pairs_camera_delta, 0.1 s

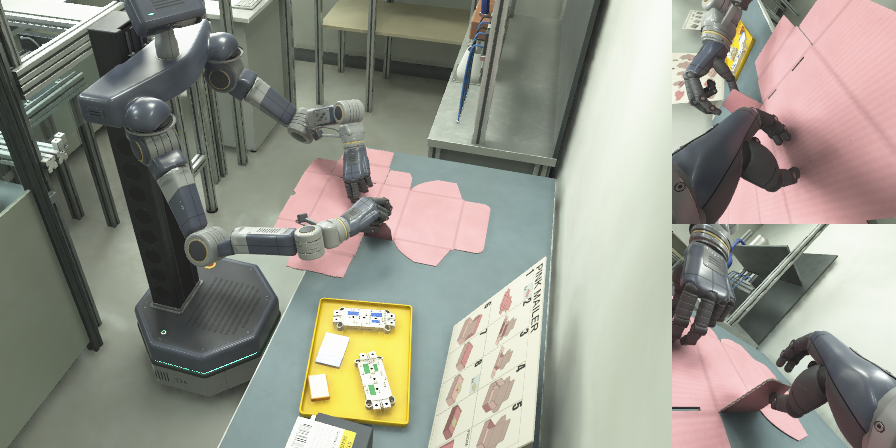R 116 -14 1617, 65 23 72, 47 -87 -14, 36, tips 14 18 124, 24 69 125, 6 69 125, -10 40 66, -21 39 60. L 68 -84 1788, 31 72 62, 15 -68 71, 40, tips 15 -19 125, 24 -73 125, 6 -75 126, -10 -40 66, -22 -39 60. Base. Camera 1954, 0 -77 -64

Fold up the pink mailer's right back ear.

R: position x=+8 y=-23 z=+28 rotation rx=-1.2 ry=-1.5 rz=-2.9 grip=-36 thumb thumb_x=+5 thumb_y=+42 thumb_z=-15 index index_x=-2 index_y=-18 index_z=-6 middle middle_x=+0 middle_y=-17 middle_z=-8 ring ring_x=+0 ring_y=+0 ring_z=-3 little little_x=+0 little_y=+0 little_z=-3 | L: position x=+1 y=+13 z=+13 rotation rx=+2.2 ry=-0.3 rz=+0.1 grip=+8 thumb thumb_x=+0 thumb_y=+0 thumb_z=+0 index index_x=+4 index_y=-17 index_z=+1 middle middle_x=+0 middle_y=+0 middle_z=+0 ring ring_x=+0 ring_y=+0 ring_z=+0 little little_x=+0 little_y=+0 little_z=+0 | base forward=+0 left=+0 turn_left=+0.0
